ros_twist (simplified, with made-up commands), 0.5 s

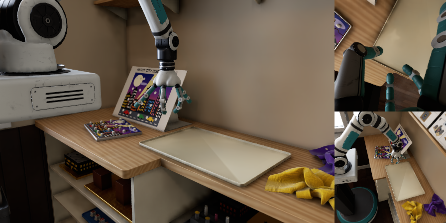R 553 160 139, 0 0 -100, -29 -96 0, 60, tips 0 -38 147, 113 -36 129, 22 31 146, -23 31 146, -113 -37 129. Base. Camera -81 -649 371, 60 77 -23, 79 -62 0

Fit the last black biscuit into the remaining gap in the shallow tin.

finished: true
